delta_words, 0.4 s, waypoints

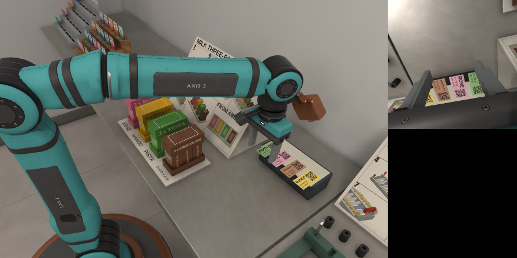R 190 536 549, -1 100 0, -56 -1 83, 68. Base. Camera 694, 0 64 77, 100 0 0

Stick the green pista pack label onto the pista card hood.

R right 111 down 27 near 48 tipaway 0 B500500500
